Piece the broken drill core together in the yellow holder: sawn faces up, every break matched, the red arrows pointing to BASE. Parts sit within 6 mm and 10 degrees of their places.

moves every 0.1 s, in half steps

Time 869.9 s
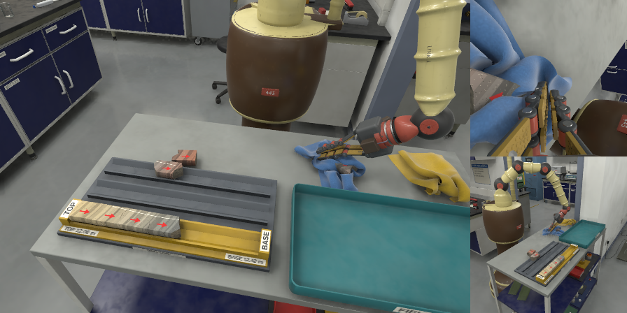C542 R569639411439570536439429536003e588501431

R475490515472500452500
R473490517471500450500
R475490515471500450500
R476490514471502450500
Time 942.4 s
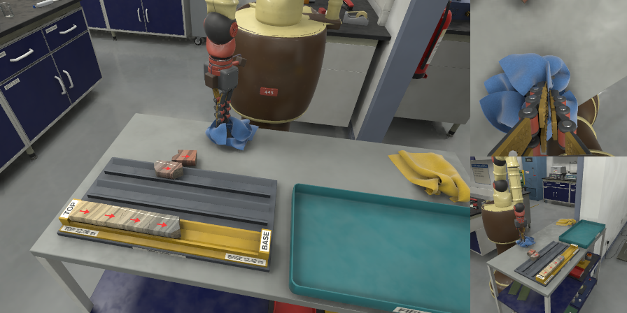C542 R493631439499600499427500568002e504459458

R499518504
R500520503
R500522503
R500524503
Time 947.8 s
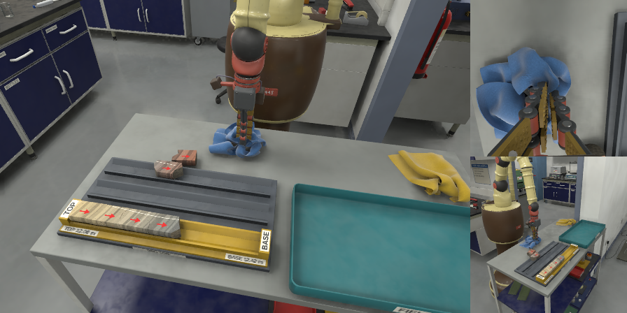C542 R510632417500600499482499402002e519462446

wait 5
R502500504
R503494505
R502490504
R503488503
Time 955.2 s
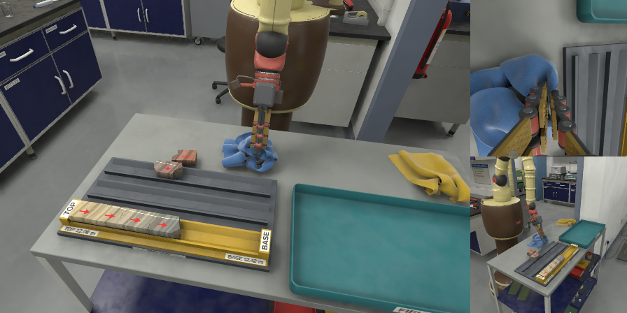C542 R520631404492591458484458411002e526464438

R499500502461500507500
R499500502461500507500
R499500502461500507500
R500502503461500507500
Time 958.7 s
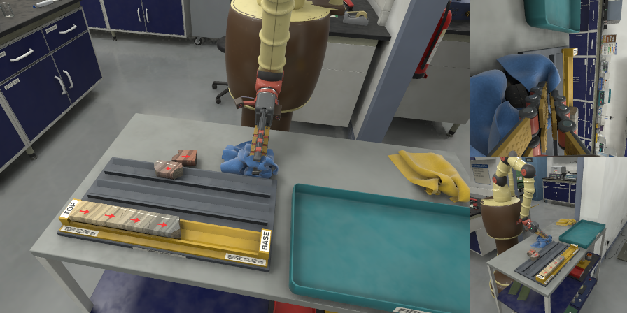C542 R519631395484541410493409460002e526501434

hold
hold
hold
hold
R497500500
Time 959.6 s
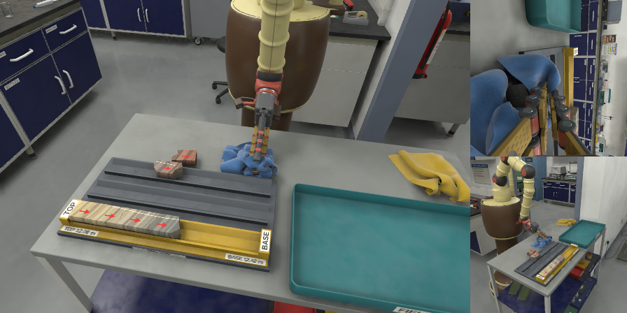C542 R519631395484541410493409460002e526501434

R495500488
R495500488
hold
hold
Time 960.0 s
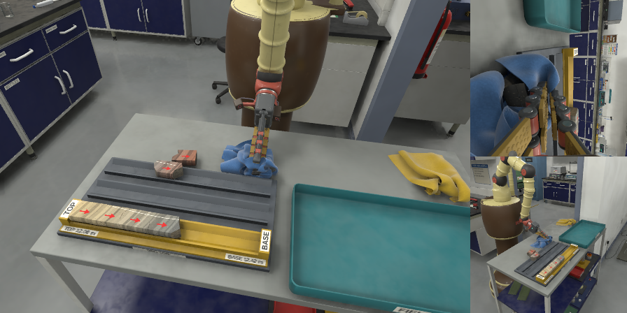C542 R519631394484542410493409459002e526501434

hold
R495500493
R495500491
R496500489
R495500488
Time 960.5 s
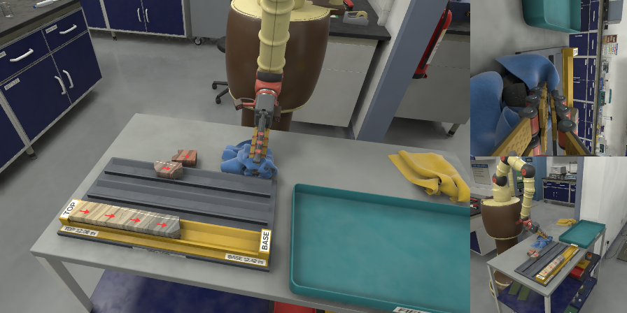C542 R519631394484542410493409459002e526500434

R495500488
hold
R495502493
hold
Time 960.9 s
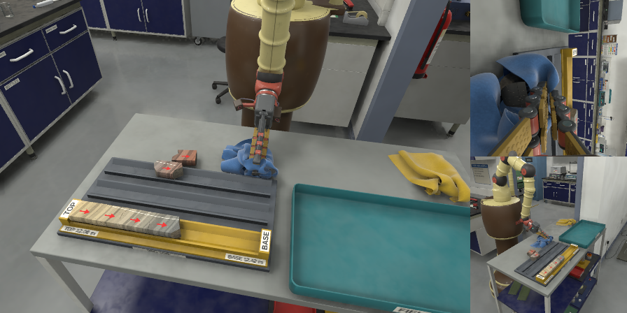C542 R519631393484541410493409459002e526500434

hold
R494504492
R493504489
R495504488
R497502487
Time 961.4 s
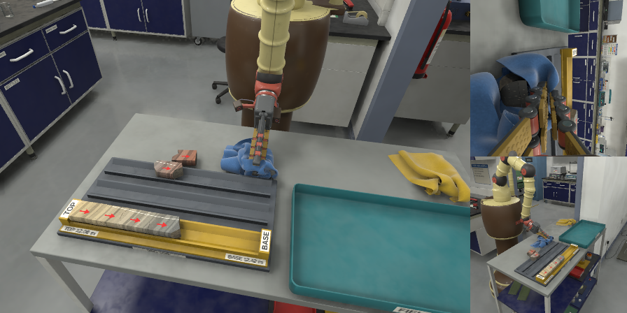C542 R518631392484541410493409459002e526500433

R496502489
hold
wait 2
R495504493
R495504491
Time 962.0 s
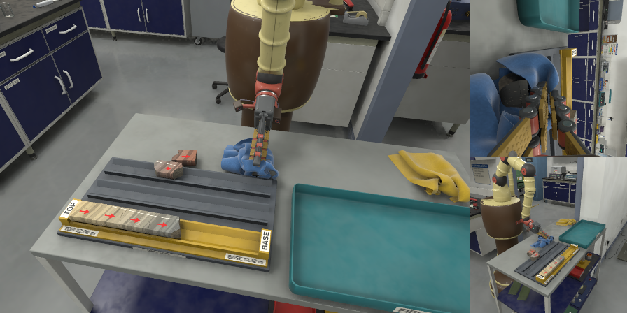C542 R518631391484541410493409459002e526499433

R495504488
R495504488
hold
hold
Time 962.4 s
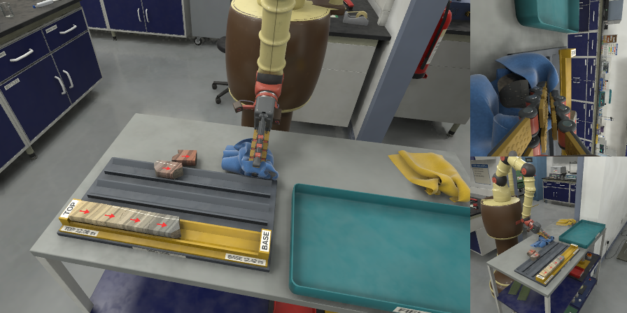C542 R518630390484542410493409459002e526499433

hold
hold
R495506491
R495506488
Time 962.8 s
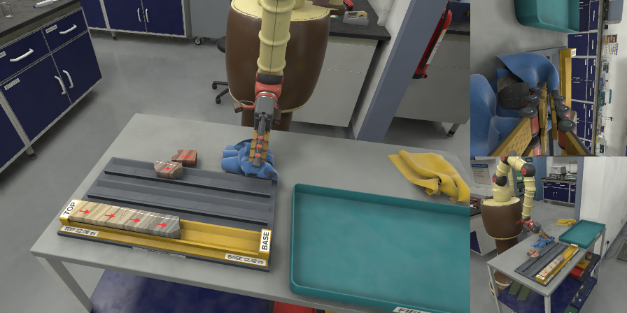C542 R518631389484542410493409459002e526499433

R495506488497500500500
R496502492
hold
hold
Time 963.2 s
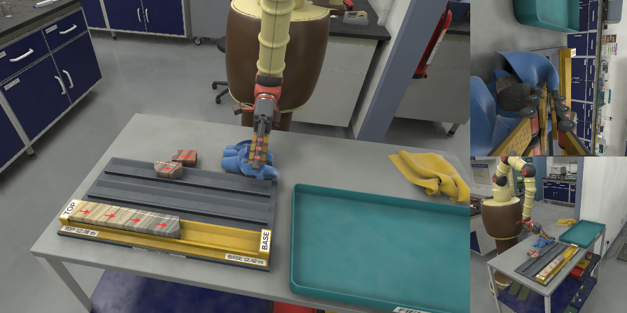C542 R518631388484541410493409459002e526500433

hold
R496502492
hold
R496502489
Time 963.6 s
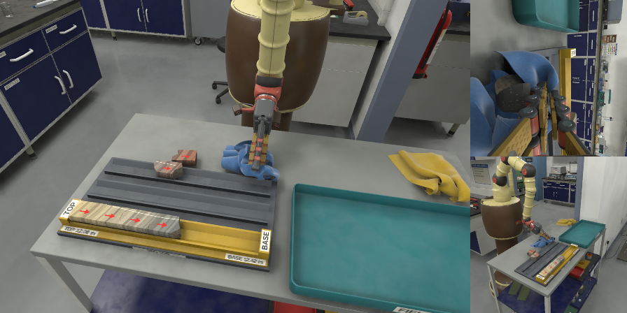C542 R518631387484541410493409459002e526500433

R495500491
hold
R497502495
hold
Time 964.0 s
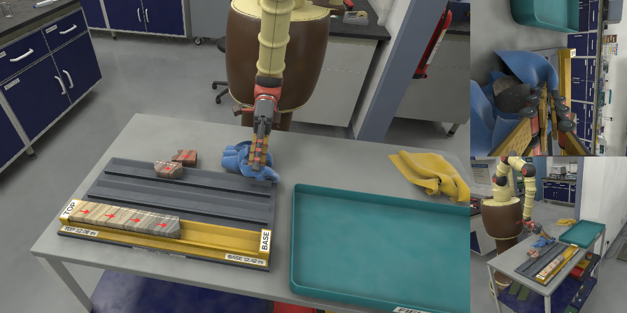C542 R518631386484541410493409459002e526499433

hold
hold
R497502495
R496502492
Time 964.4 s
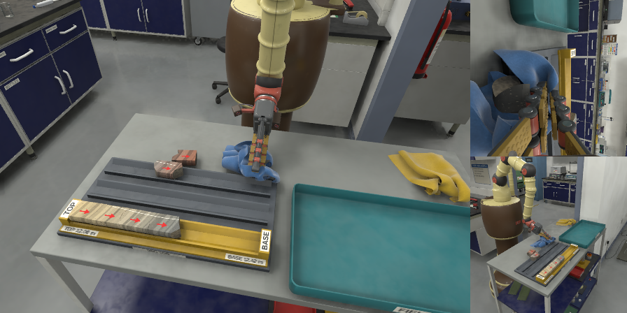C542 R518631386484541410493409459002e526499433

R495502491
R493502489
R495504491
hold
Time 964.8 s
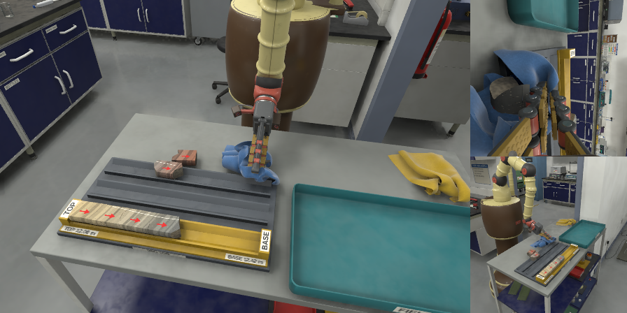C542 R517631385484542410493409459002e526499432

hold
hold
R495504493
R496504492
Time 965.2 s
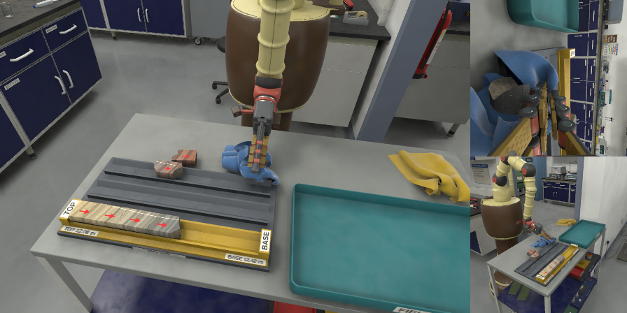C542 R517631385484542410493409459002e526499432

R496504489
R495504488
hold
R495506493
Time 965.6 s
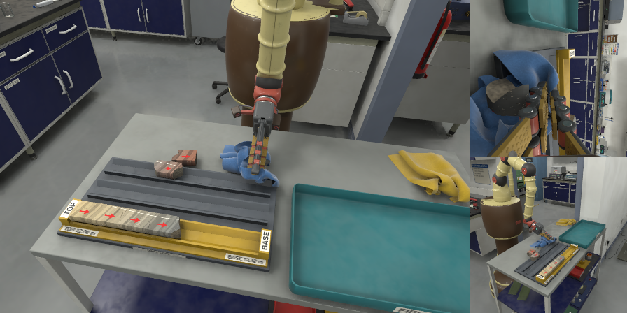C542 R517631383484542411493409459002e526498432

hold
hold
hold
R497506495
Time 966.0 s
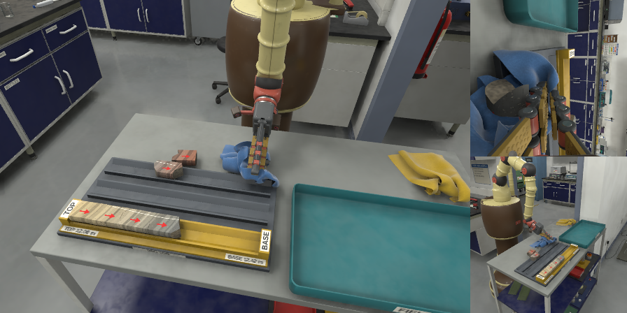C542 R517631383484542411493409459002e526499432

R496506492
R495508491
R495508491
hold
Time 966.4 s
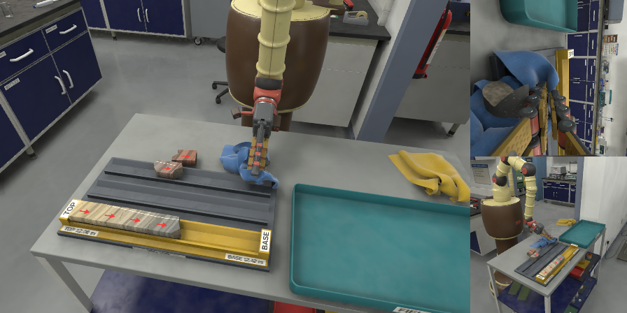C542 R517631382484542411493409459002e526498432

hold
hold
hold
hold
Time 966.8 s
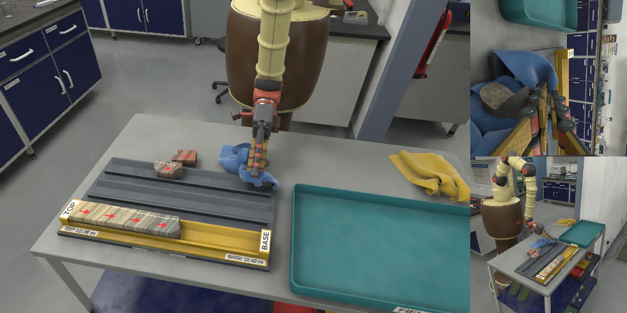C542 R517631381484541410493409459002e526499432

hold
hold
R497510503
R497514503
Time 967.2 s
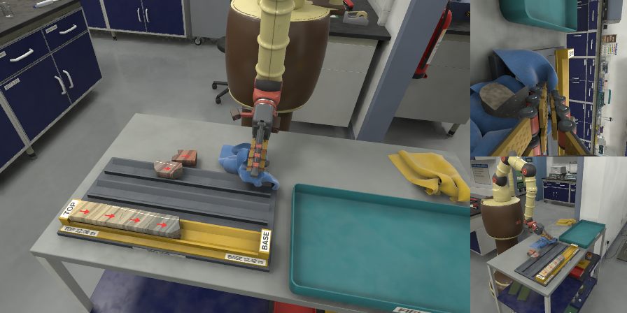C542 R517631381484541410493409460002e526499432

hold
hold
hold
hold
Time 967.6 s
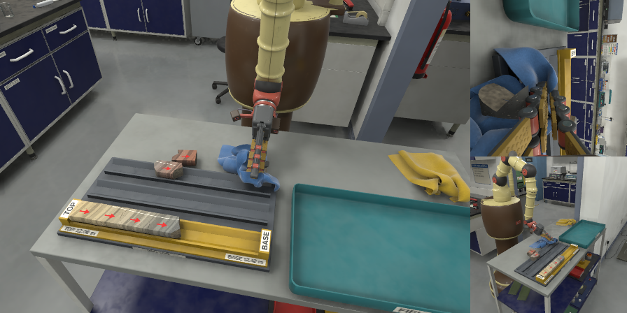C542 R517632381484541410493409459002e526500432

hold
R497508500
R498510499
hold
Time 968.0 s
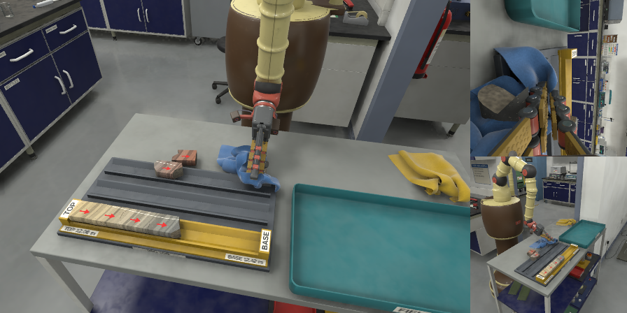C542 R517633381484541410493409460002e525501432

hold
R497504503
hold
hold
R497504500
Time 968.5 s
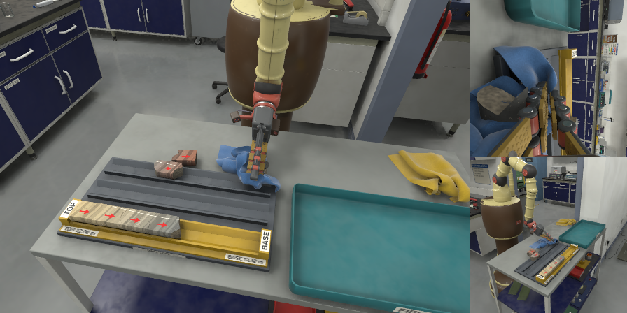C542 R517633381484541410493409459002e525501431

R497506497
R497506497
R497506497
hold
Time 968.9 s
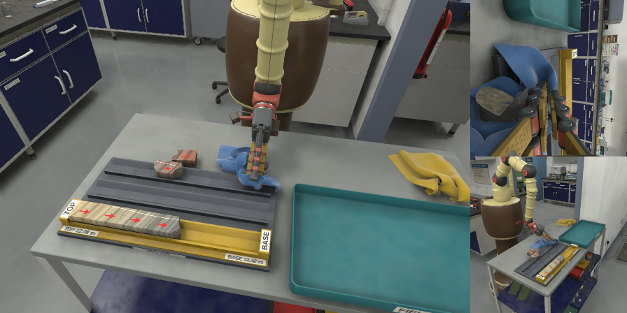C542 R516634380484541410493409459002e525501431

hold
hold
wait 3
R498504496
R498504493
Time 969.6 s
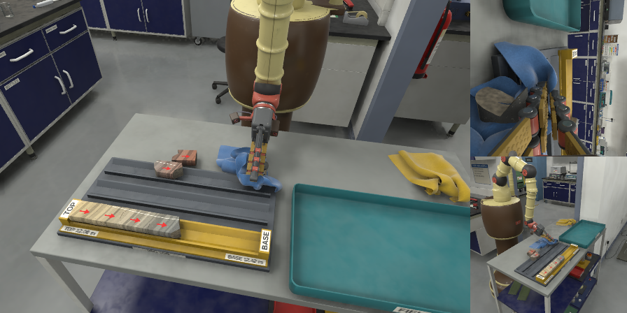C542 R516634380484542410493409459002e525501431

R498506490
R496506489
R498506490
hold
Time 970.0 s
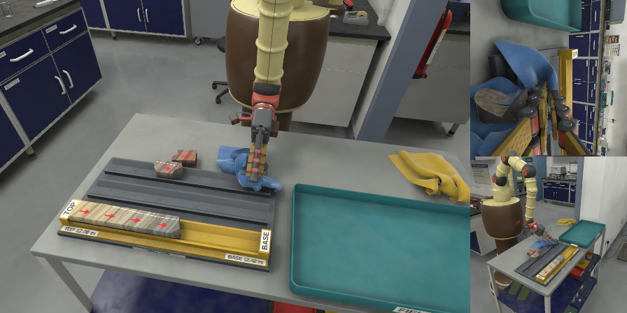C542 R516634379485542411493409458002e525501431

hold
hold
R498506490
R497506487
R497508485
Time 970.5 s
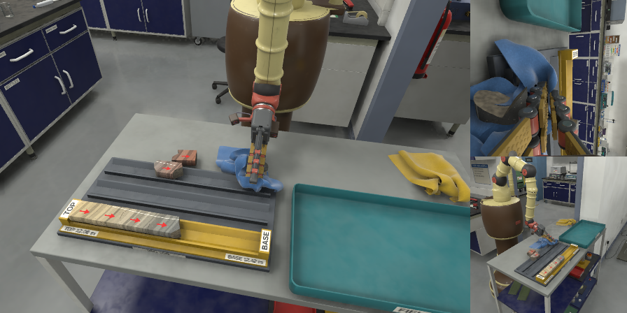C542 R516634378485543411493410458002e525500431

R497508485
hold
hold
hold
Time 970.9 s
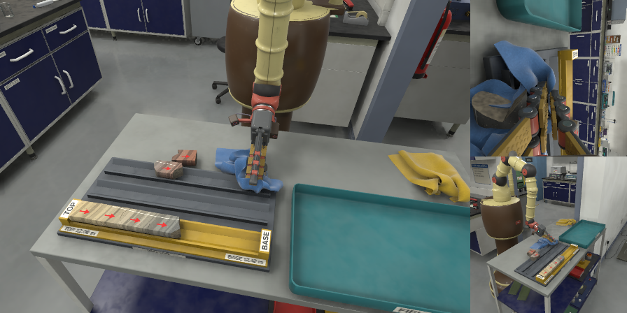C542 R516634377485543411492410458002e525500431

hold
R497506487
R497506485
R495506483
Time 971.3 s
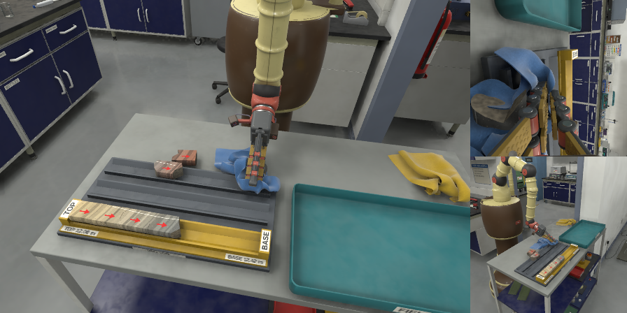C542 R516634376485543411492410458002e525500431

R495506483
hold
R497506487
hold
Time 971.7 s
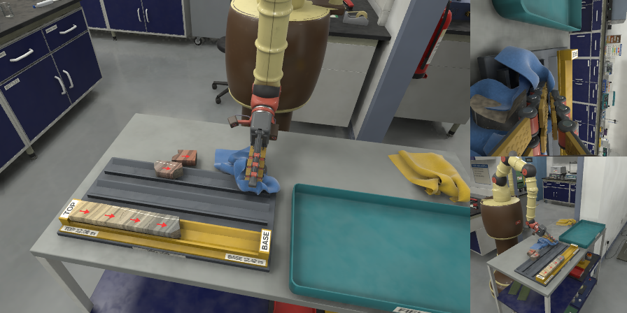C542 R515634375485543411492410457002e525500431

hold
hold
R498506490
R499504489
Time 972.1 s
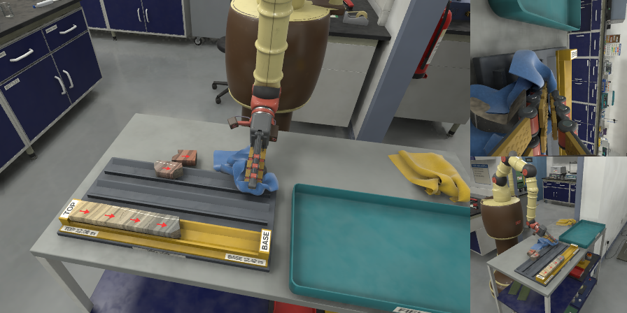C542 R515634374484543411492410458002e525500430

R497504487
R497504487
hold
hold
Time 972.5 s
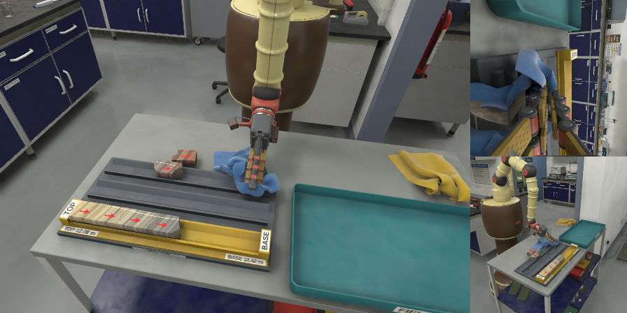C542 R515634373484543411492410458002e525500430

hold
R498502490
hold
hold
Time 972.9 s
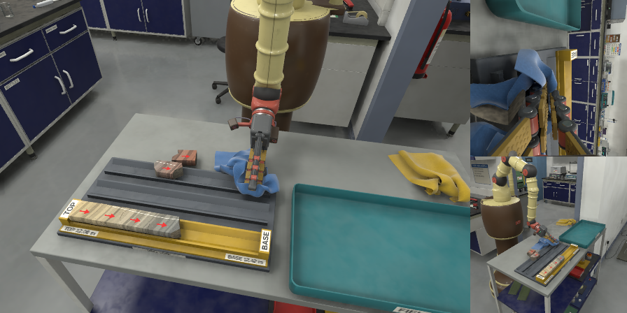C542 R515634373484543411492410458002e525501430

R497502487
R497502485
R495502481
R495502478
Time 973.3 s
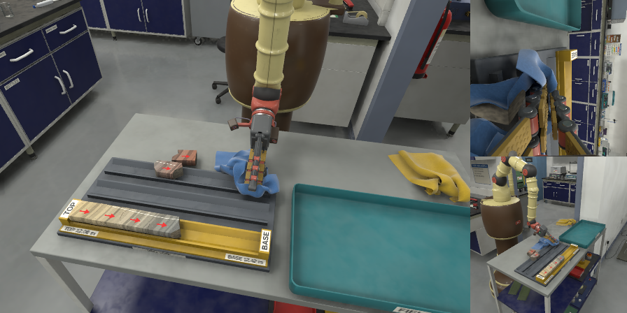C542 R515634373484543411492410458002e525501430

R496502479
hold
hold
hold
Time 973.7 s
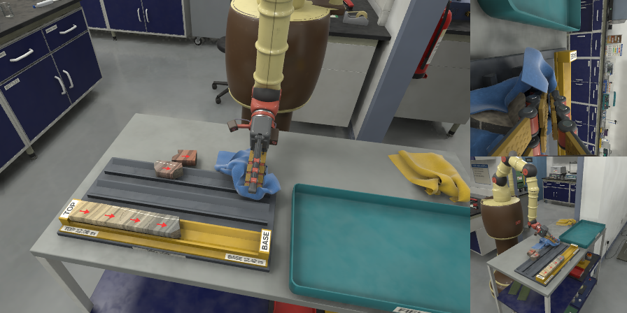C542 R515634371485543411492410457002e525500430

hold
R498504490
R496504486
R495504483
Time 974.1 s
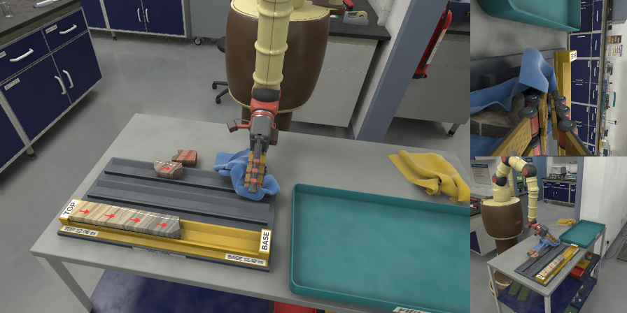C542 R515634370485544411492410457002e525500430

R495504481
hold
hold
hold
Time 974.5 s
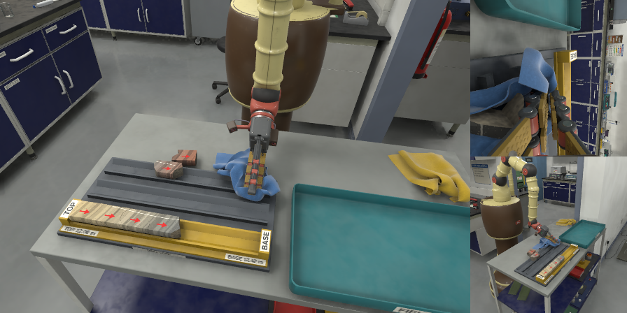C542 R515634370485544412492410457002e525500430

R497502485
R496502479
R496504479
R496504479
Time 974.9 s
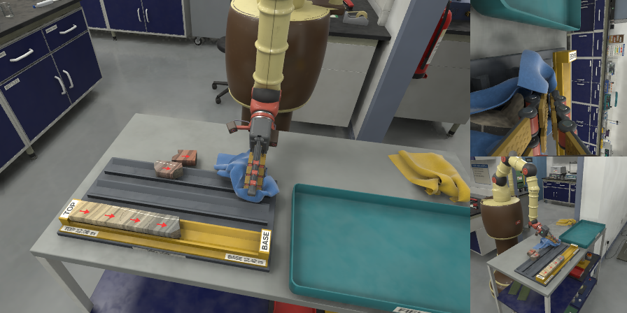C542 R515634368485545412492411456002e525499429

R497504482
hold
hold
hold
R495504483
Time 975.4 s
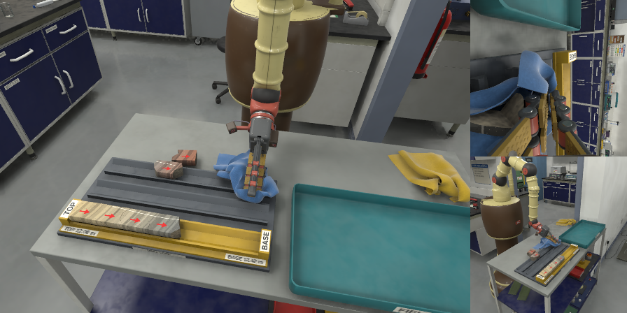C542 R514634368485545412492411456003e525499429

R496504479
R496504476
R496504473
hold
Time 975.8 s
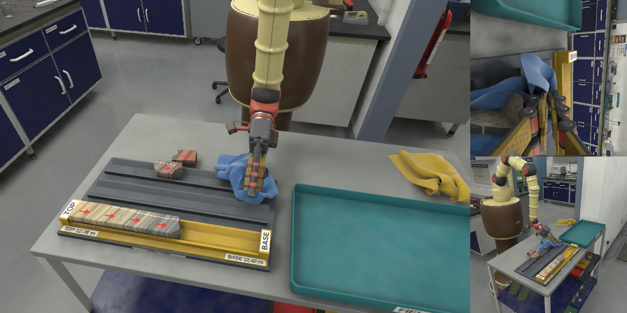C542 R514634367485546413492411455003e525498429

hold
hold
R496506486
hold
hold
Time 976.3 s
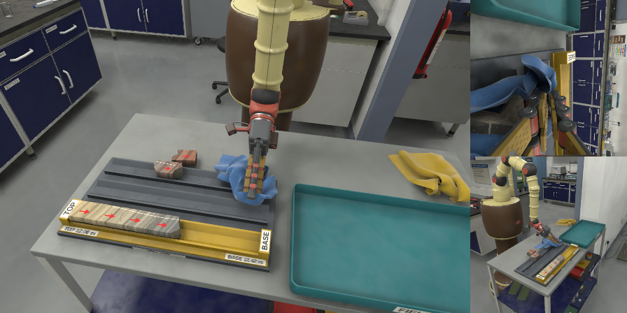C542 R514634366485546412492411455003e525498429

hold
R498492490
R498476493
R497466495
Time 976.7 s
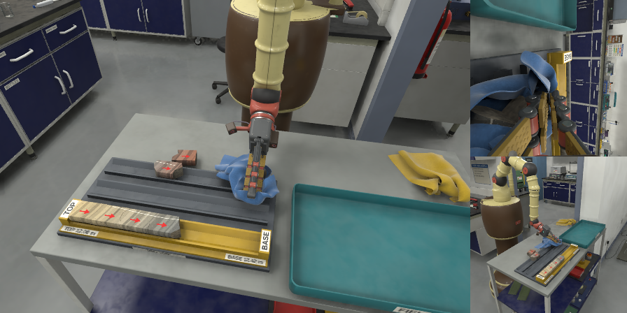C542 R514632365485543411492410458002e525498430

R500464503
R499458507
R499456507
R499460507
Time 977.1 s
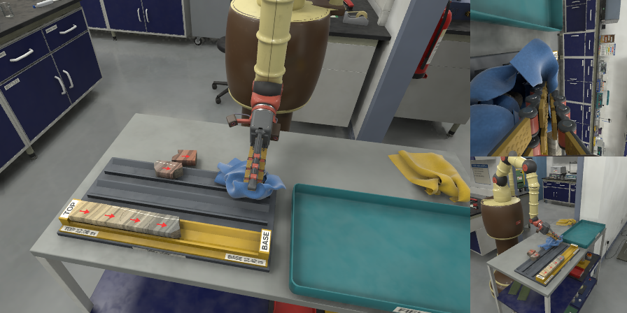C542 R514625366484541410493409460002e526492432

R499466504
R500478503
hold
hold
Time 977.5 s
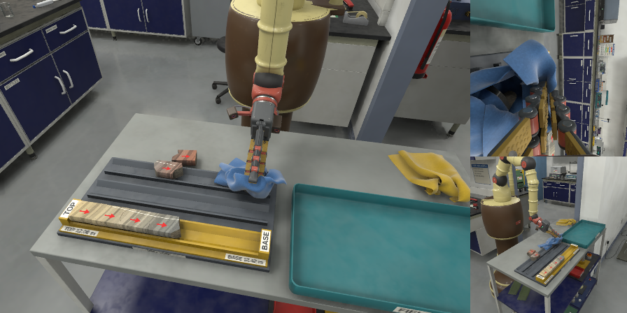C542 R514620366484541410493409460002e526487433

hold
hold
R499494504506500499500
R500490510513500497500
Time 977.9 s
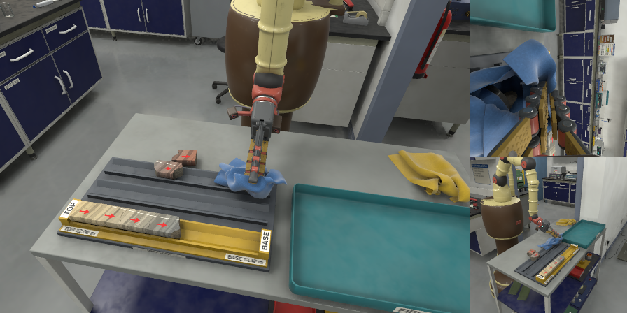C542 R514620366484542411493409459002e526487433

R500484516522500495500
R501480521528500494500
R501476521533500494500
R501476524536500494500
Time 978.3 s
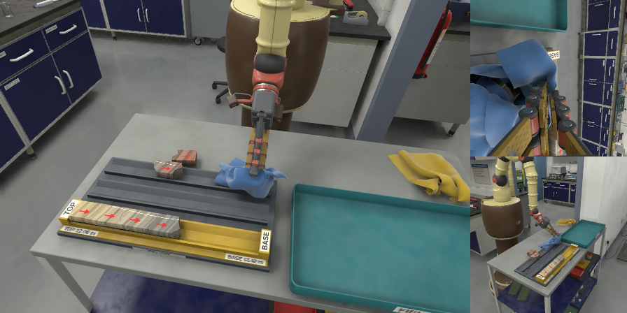C542 R515618369485555418490417445002e527473437

R501478524539500493500
R501478527539500493500
R503478525539500493500
R503478525538500492500
